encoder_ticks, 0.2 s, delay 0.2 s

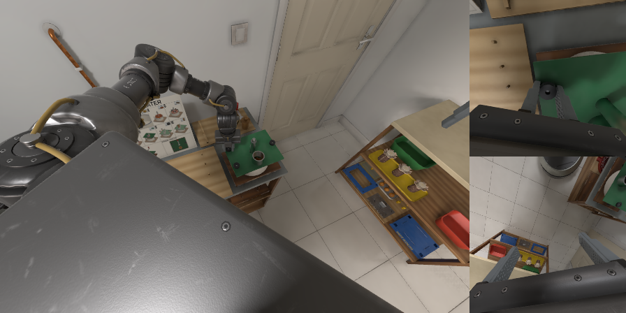R joints 130 25 -129 84 -75 38 142, 576 -290 537, 0 0 -100, 0 100 0, 110. L joints 75 39 -112 94 -60 -13 -1, 477 304 127, 0 0 -100, 58 -82 0, 29. Torso joints 917. Base. Head 32 59. Camera 107 36 817, 43 27 -86, 53 -85 0
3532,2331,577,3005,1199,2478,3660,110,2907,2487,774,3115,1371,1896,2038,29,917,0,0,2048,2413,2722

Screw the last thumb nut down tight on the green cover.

3531,2330,576,3003,1199,2479,3657,110,2964,2463,665,3124,1442,1930,1461,18,916,0,0,2048,2412,2721
